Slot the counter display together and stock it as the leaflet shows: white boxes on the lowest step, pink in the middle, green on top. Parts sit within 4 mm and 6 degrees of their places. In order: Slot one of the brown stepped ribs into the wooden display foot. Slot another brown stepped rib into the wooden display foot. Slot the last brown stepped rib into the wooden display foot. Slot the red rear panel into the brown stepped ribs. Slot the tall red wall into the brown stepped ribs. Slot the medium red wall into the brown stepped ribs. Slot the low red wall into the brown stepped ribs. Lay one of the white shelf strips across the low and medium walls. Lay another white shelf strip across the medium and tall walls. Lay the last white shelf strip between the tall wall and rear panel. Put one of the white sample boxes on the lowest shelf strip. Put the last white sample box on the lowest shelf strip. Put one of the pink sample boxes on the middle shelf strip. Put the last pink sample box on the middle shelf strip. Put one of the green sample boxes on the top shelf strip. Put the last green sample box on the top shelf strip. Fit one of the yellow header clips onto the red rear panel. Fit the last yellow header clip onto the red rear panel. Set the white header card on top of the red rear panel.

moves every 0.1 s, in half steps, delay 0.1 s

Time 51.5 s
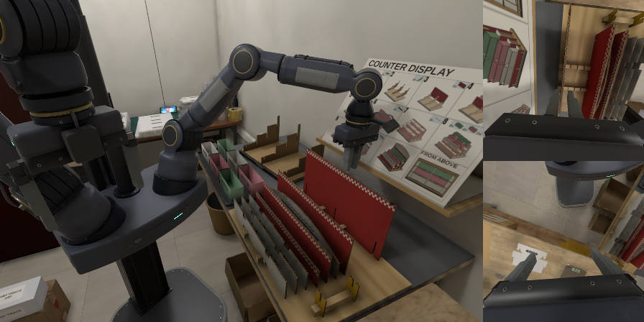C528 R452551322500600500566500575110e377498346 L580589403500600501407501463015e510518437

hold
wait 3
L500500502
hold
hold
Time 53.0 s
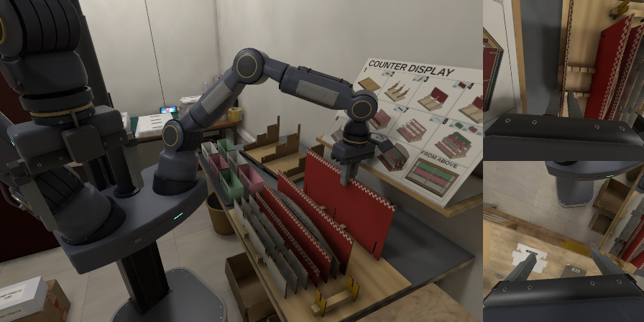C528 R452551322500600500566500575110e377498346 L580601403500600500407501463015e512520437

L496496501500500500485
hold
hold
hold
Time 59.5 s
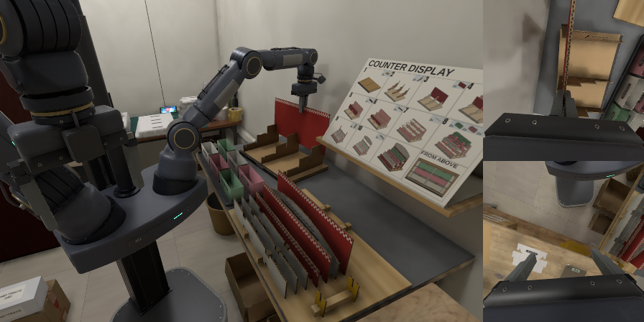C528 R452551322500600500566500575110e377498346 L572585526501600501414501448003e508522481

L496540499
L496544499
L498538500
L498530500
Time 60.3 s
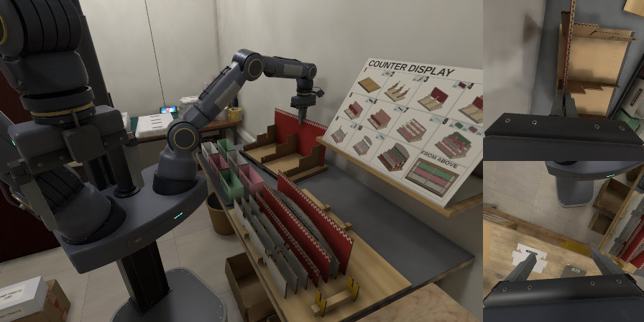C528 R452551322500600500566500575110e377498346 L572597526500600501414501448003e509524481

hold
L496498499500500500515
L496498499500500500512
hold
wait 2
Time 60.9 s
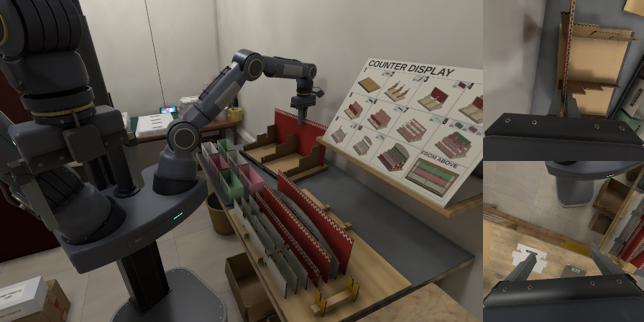C528 R452551322500600500566500575110e377498346 L573597526500600501414501448015e509524481

hold
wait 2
L496476499
L496456499
L496448493
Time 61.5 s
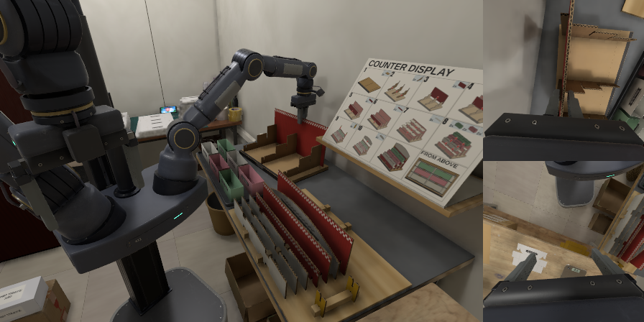C528 R452551322500600500566500575110e377498346 L572593526500600501414501448015e509523481

L494458482e494486484
L493466453500502500500e487470470
L489476423
L487478400500504500500
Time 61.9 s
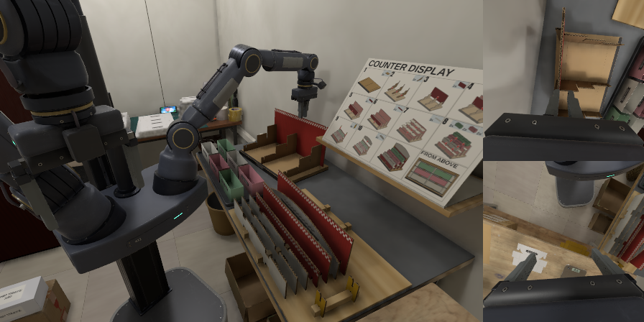C528 R452551322500600500566500575110e377497346 L572587517500600501414501449015e505517476

L485480392500504500500
L484482387500504500500
L484484387500504500500
L486484386500504502500
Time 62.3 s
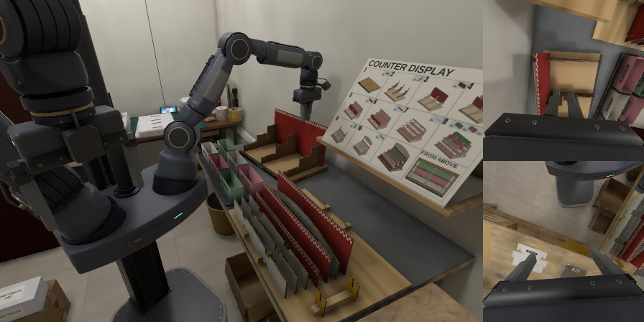C528 R452551322500600500566500575110e377497346 L569583495501600501413501452015e496508468

L487484384500506502500
L485486381
L484490387500504500500
L480498386500506500500
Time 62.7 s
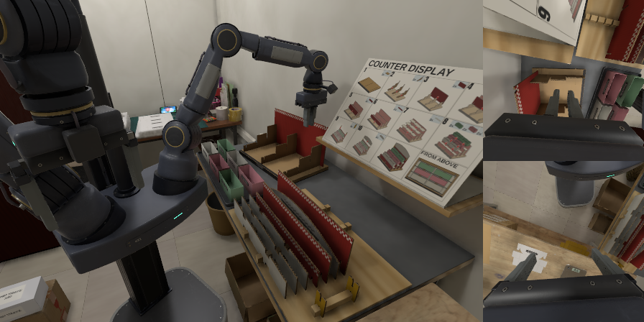C528 R452551322500600500566500575110e377497346 L567581471500600502411501454015e491503464

L477506388500506500500
L476518385
L477528390500504502500
L478534392
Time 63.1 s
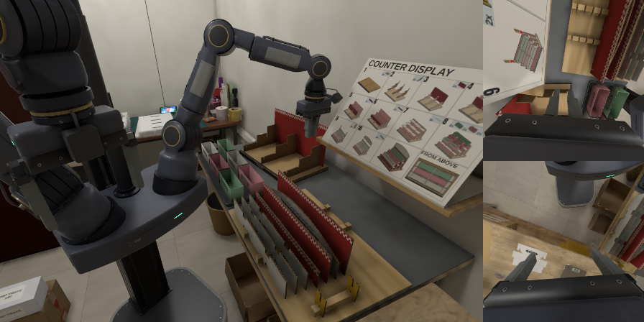C528 R452551322500600500566500575110e377497346 L562584448500600502410501457015e489502461

L477534388500504500500
L479528390499504498500
L478526386498504500500
L479526390498504500500
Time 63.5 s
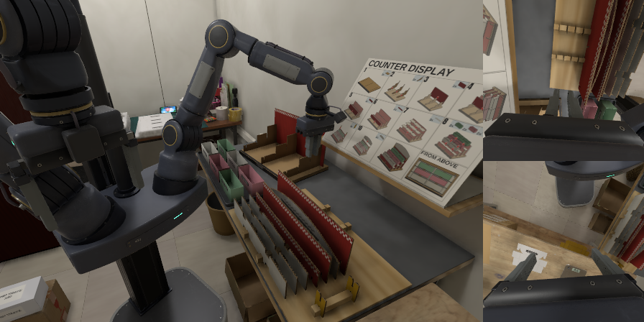C528 R452551322500600500566500575110e377497346 L559591425500600502408501460015e492503454

L481528391
L480528394498502500500
L478530394498502500500
L481526409498502500500
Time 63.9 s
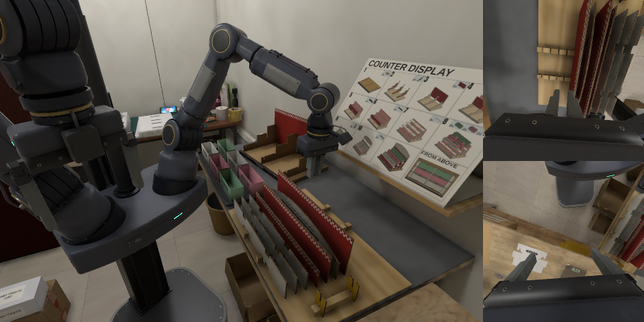C528 R452551322500600500566500575110e377497346 L555597402500600501408501462015e497506443

L486524431498502500500
L489526458
L494528482
L497518497
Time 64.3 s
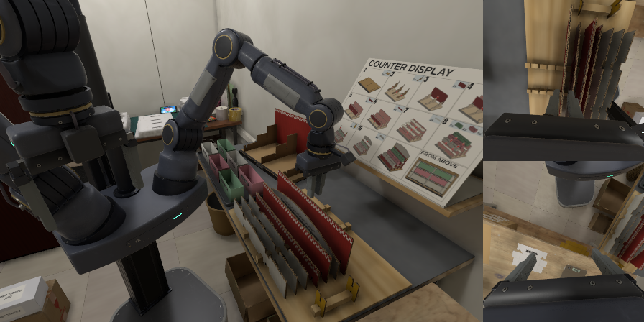C528 R452551322500600500566500575110e377497346 L553603392500600501407500462015e499509437

hold
hold
L499518504
L501538504
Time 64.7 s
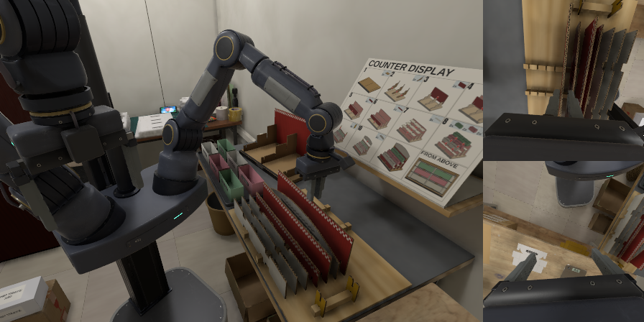C528 R451551322500600500566500575110e377497346 L553605392500600500407500462015e500509436

L501554504
L499558504
L497554503
L498538501
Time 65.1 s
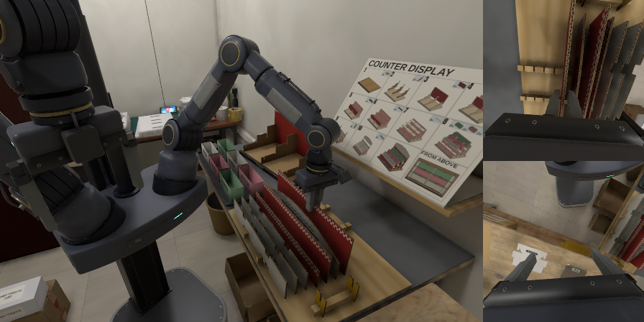C528 R452551322500600500566500575110e377497346 L553617392500600501407500462015e503513433

L498518501
hold
hold
L500498502500502500485
hold
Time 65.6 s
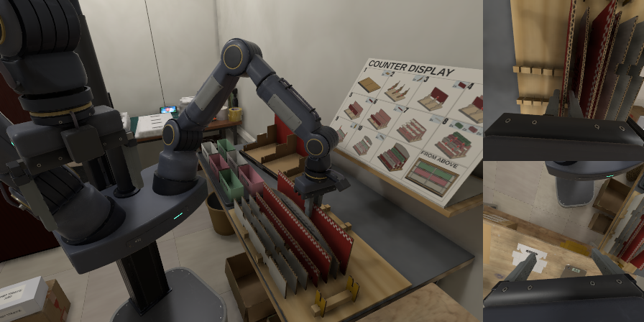C528 R452551322500600500566500575110e377497346 L553619392500600501407500462015e504514433

hold
hold
hold
hold
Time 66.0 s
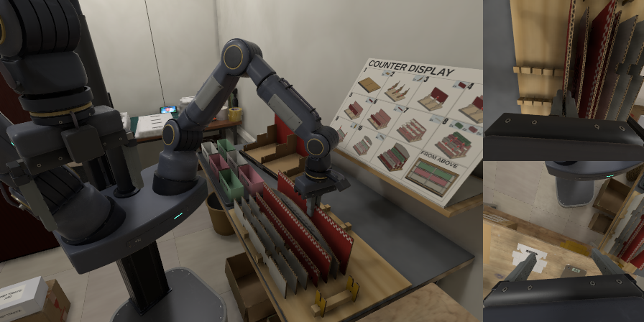C528 R452551322500600500566500575110e377497346 L553619393500600501407500463003e504514433

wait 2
L498478501
L497454503
L500428508
L500418516
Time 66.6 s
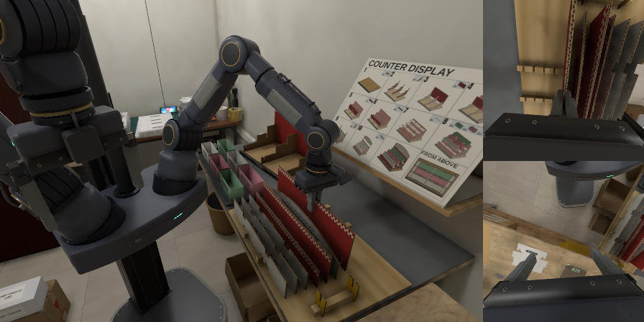C528 R452551322500600500566500575110e377497346 L553611393500600501407500463003e502511436

L501416537
L504422563
L506434586502500500500
L509442593504502501500
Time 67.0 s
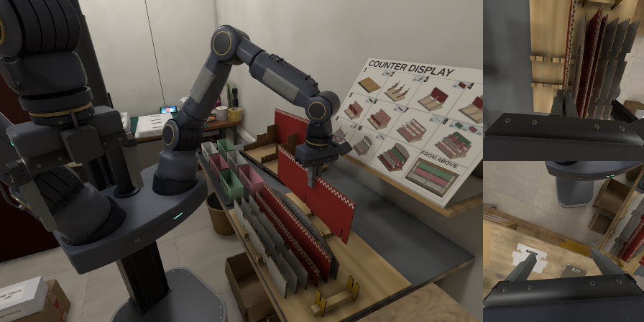C528 R451551322500600500566500575110e377497346 L554596404500600501407500463003e495505446

L509458584504504501500
L507474567504504499500
L503486540
L501494515502502500500
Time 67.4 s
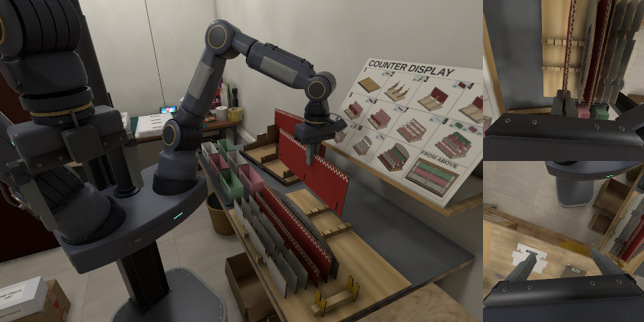C528 R452551322500600500566500575110e377497346 L556589418501600503406502465003e492503453

hold
hold
hold
hold
L499492529502502500500
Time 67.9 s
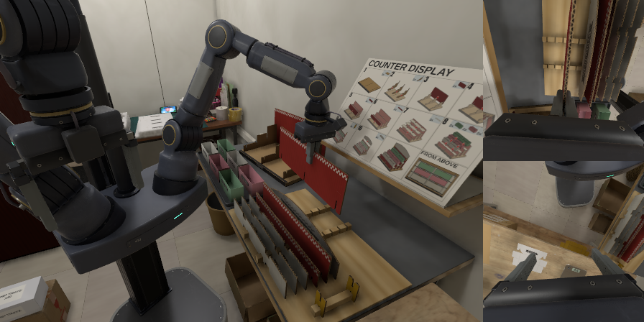C528 R452551322500600500566500575110e377497346 L556589418500600503406501466003e492503452

L503488558504506501500
L503486589508512502500
L501486607512518501500
L499490615514522501500
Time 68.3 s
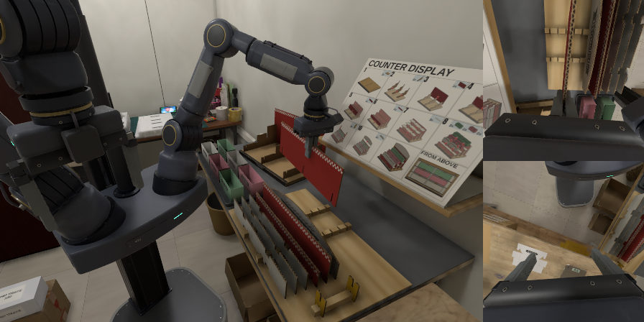C528 R452551322500600500566500575110e377497346 L557588431499600507404501472003e489502458

L497496616512522501500
L497500616512520501500
L498498619513518499500
L497496615509512498500
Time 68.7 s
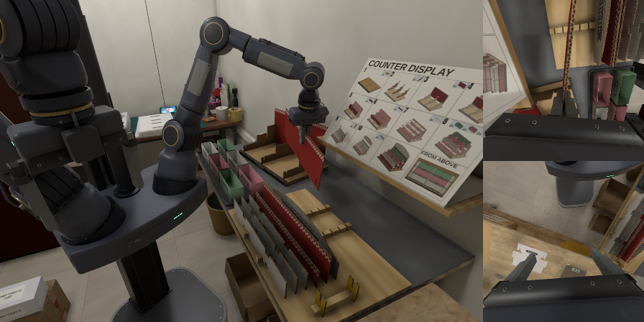C528 R452551322500600500566500575110e377497346 L557587455500599516401503487003e485500464

L494492612505506497500
L492486613501496496500
L494480612499488498500
L493476614495480497500
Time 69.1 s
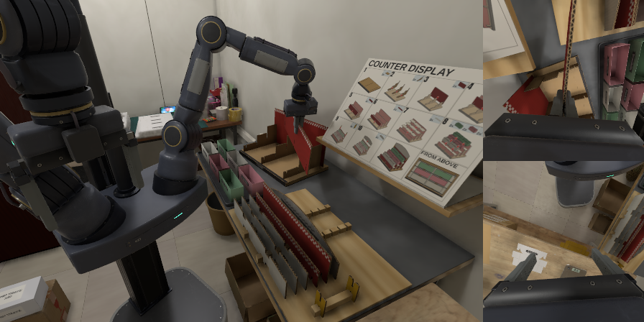C528 R452551322500600500566500575110e377497346 L556585478503598518401505489003e481500468

L494476610491474496500
L493478605487468493500
L496488596488466491500
L497502583490466491500
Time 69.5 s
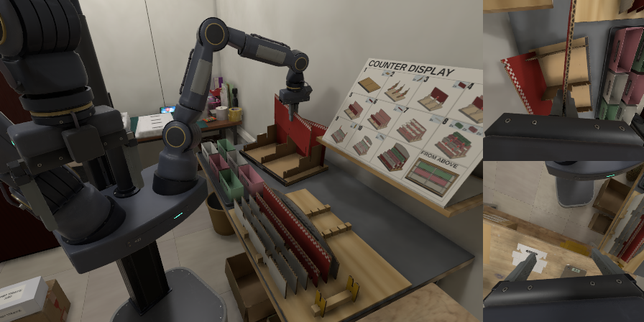C528 R452551322500600500566500575110e377497346 L555581501503599511405506469003e483501470

L495518571490470491500
L496542550491476494500
L496556534495484495500
L496558518499492498500
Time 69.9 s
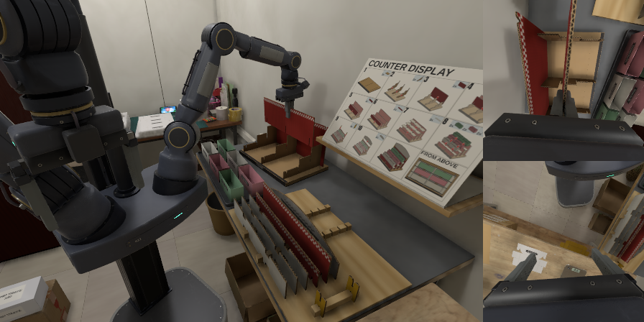C528 R452551322500600500566500575110e377497346 L555587514506600505413508451003e488504472

L496548507
L498526501
L498508500500500500500
L498498500
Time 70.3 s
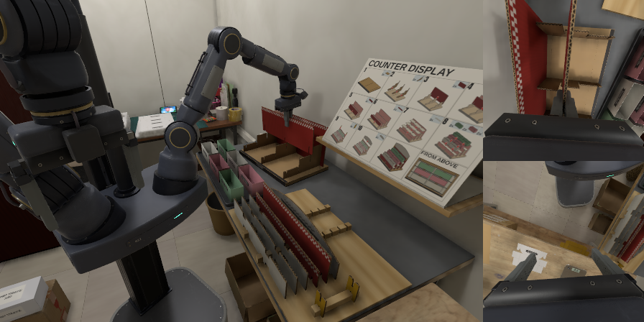C528 R452551322500600500566500575110e377497346 L555596515507600505415509449003e491506473

hold
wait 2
L503504505
L506512508
L507514506
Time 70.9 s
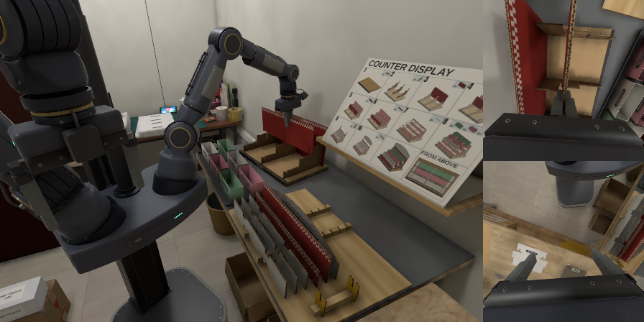C528 R452551322500600500566500575110e377497346 L556596516507600505415508449003e493507473

L503510505
L503508505500500502500
L503508505497500505500
L505512505494500507500e531522499
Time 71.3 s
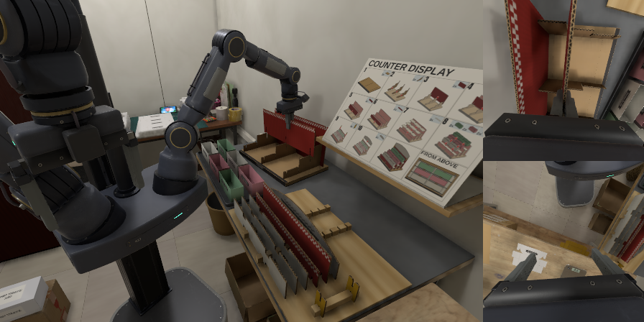C528 R452551322500600500566500575110e377497346 L557599517506600504415507449003e496509473

L503518505494500507500
L503524503496500507500
L501528502
L500526502
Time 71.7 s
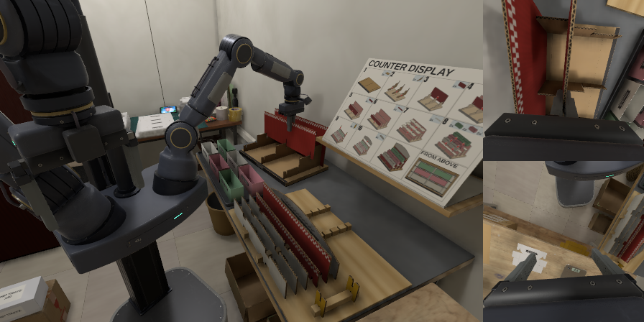C528 R452551322500600500566500575110e377498346 L559604518500600501414501448003e502513474

L498524501
L498524501
L498526501
L498530501
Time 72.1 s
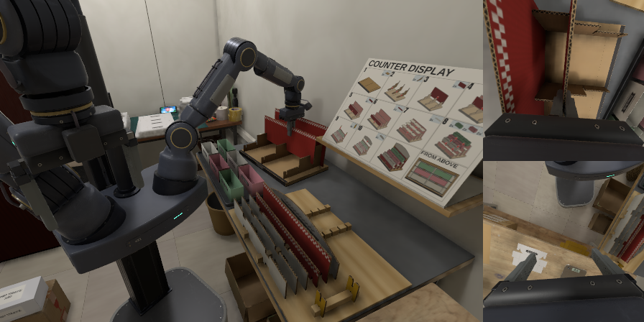C528 R452551322500600500566500575110e377498346 L559609518500600501414501448003e504515474

L498532500
L498526500
L498518500
L498508501
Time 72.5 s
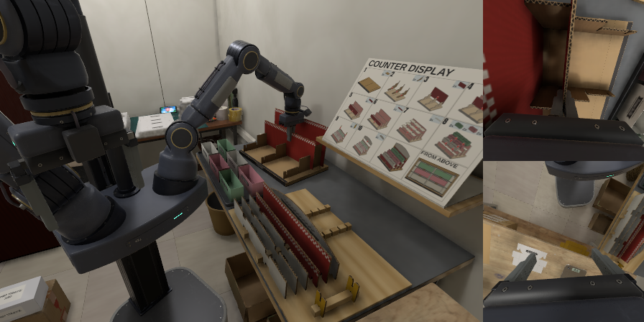C528 R452551322500600500566500575110e377498346 L559615518500600501414501448003e506518475

hold
hold
L498498501500500500515
L498498501500500500512
hold
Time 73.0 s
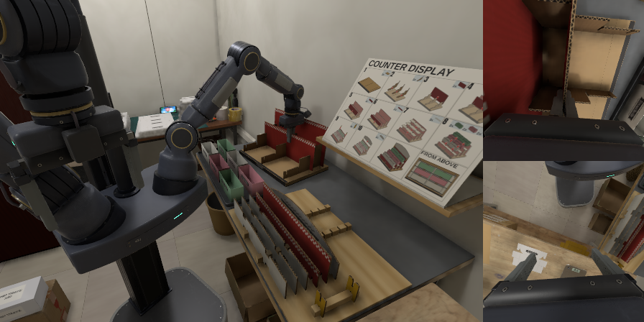C528 R452551322500600500566500575110e377498346 L559616518500600501414500448003e506518475

hold
hold
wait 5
L497498497
hold
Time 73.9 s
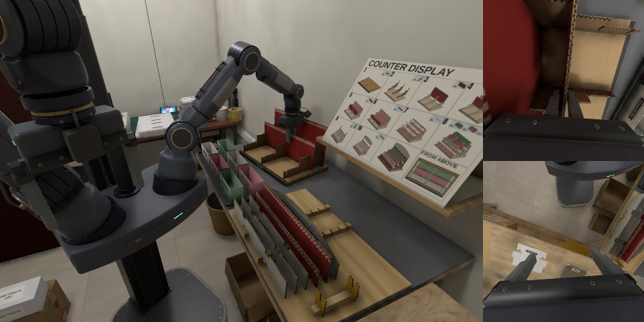C528 R452551322500600500566500575110e377498346 L559616518500600501414500448015e506518475

hold
hold
L498476500
L498452500
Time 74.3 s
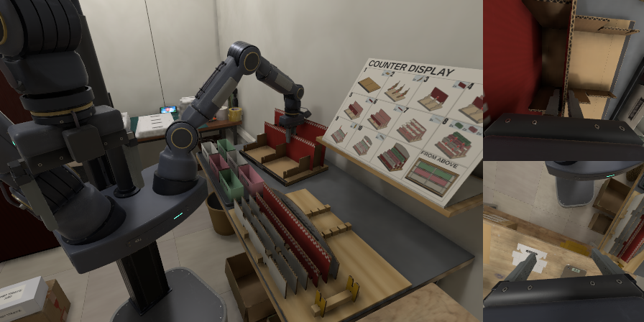C528 R452551322500600500566500575110e377498346 L559616518500600501414500448015e506517475

L498436501
L494438499
L493452480
L490468455500502500500
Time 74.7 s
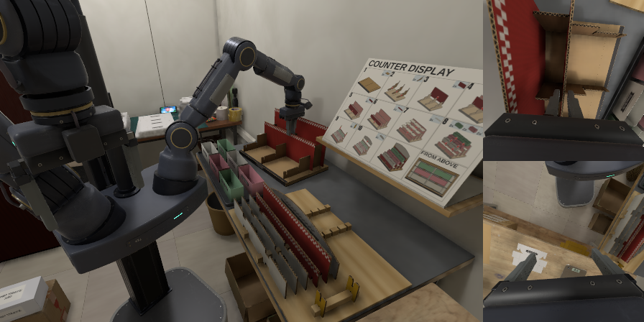C528 R452551322500600500566500575110e377498346 L558604517500600501414501448015e501512473

L488478423502502500500
L484480402502504500500
L481482389501504502500
L480486386501504502500
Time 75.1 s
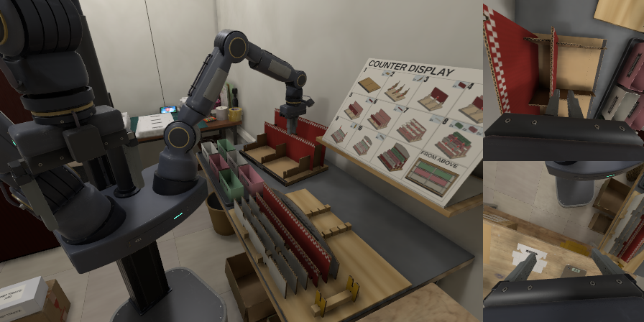C528 R452551322500600500566500575110e377498346 L556600501500600502413501450015e492505468

L480486384503502503500
L481484389503502503500
L484484387501504502500
L484486385502504500500
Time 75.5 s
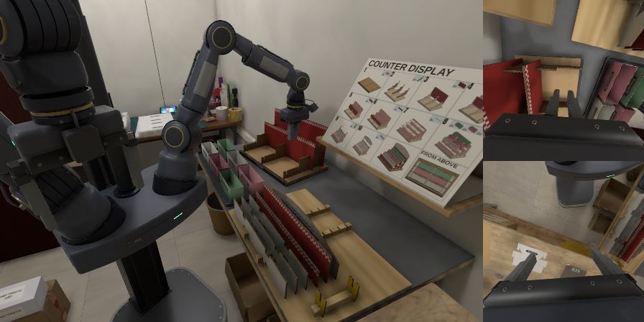C528 R452551322500600500566500575110e377498346 L553597477498600504412501452015e485501466

L484490385502504500500
L482494385501504502500
L479506388500504502500
L478516386500504500500
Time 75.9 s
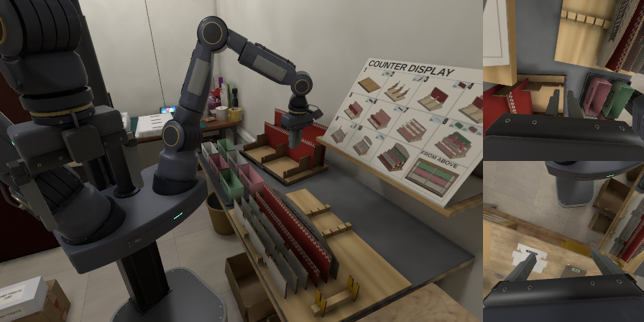C528 R452551322500600500566500575110e377498346 L550596454498600506411501454015e484500463

L478524384498506500500
L479526388496506499500
L479524388
L478520392496504499500
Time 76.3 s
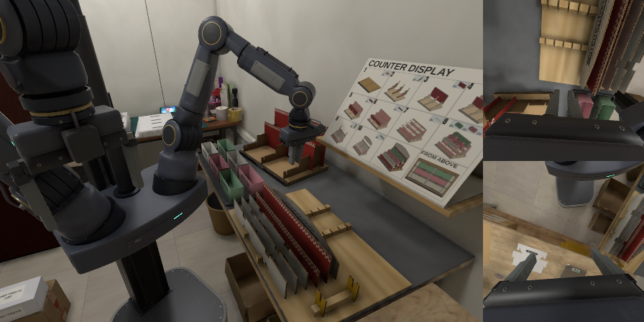C528 R452551322500600500566500575110e377498346 L546601430498600505409501457015e488501455

L480516393494504499500
L479516390495504497500e516510442
L480518386497504497500
L480520393496506499500
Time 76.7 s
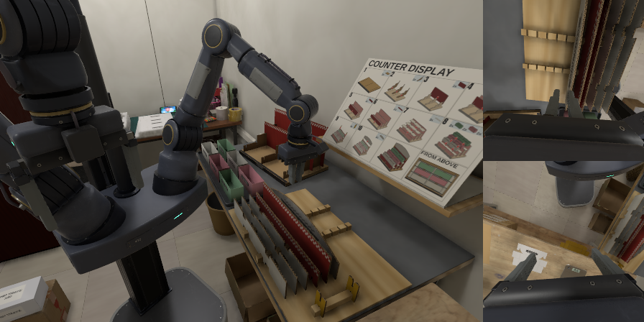C528 R452551322500600500566500575110e377497346 L543605407500600503408501460015e491503444

L484522404496504499500
L488522423496504499500
L492524455
L496526483
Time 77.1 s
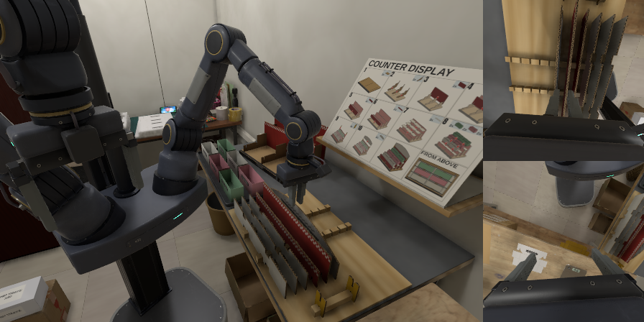C528 R452551322500600500566500575110e377497346 L540609389500600501407500463015e494507434

L499518498
hold
hold
hold
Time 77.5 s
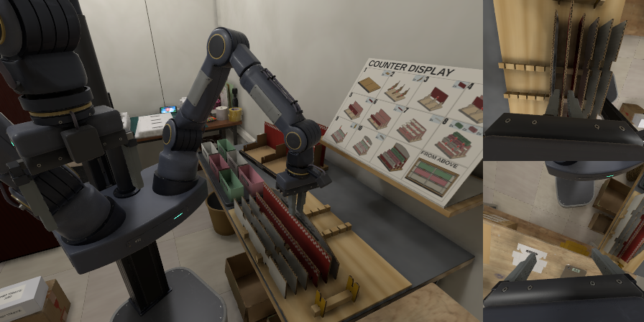C528 R451551322500600500566500575110e377497346 L540613388500600501407500463015e495507433

hold
hold
L500500502
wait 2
L500498502
hold
L500500502
L500514502
L500530500
